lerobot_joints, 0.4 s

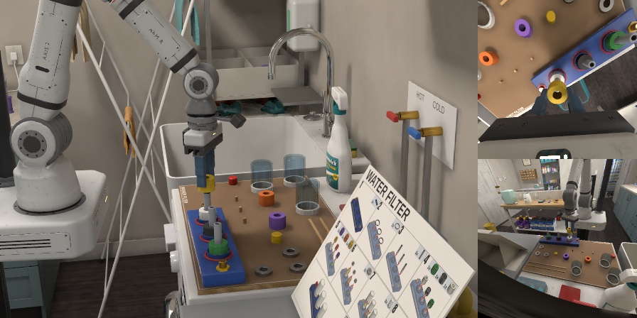R joints 9 10 130 0 40 14, 427 -57 147, 0 0 -100, -39 -92 0, 36. Torso joints 525. Base. Camera 450 -1549 708, 3 94 -33, 100 -5 -3
{"j1.pos": 8.7, "j2.pos": 10.1, "j3.pos": 130.5, "j4.pos": -0.2, "j5.pos": 39.5, "j6.pos": 14.5, "grip.pos": 33, "t1.pos": 525.2, "forward.pos": 0.0, "left.pos": 0.0, "turn_left.pos": 0.0}

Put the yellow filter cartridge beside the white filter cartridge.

{"j1.pos": 8.7, "j2.pos": 10.5, "j3.pos": 130.7, "j4.pos": -0.2, "j5.pos": 38.9, "j6.pos": 14.5, "grip.pos": 25, "t1.pos": 525.2, "forward.pos": 0.1, "left.pos": 0.0, "turn_left.pos": 0.0}
